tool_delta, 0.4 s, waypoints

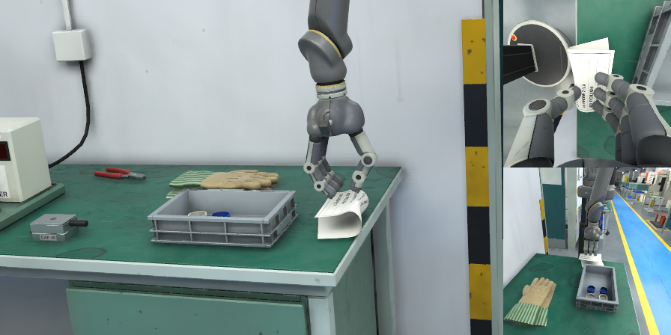R 137 508 1610, 6 100 -3, -93 7 35, 21, tips 0 -23 176, 30 21 178, 0 22 178, -30 22 178. Camera 1418, -3 27 96, 100 10 0

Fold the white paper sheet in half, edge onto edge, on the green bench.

R500484503500500496501t500499500i500500500m500500500r500500500
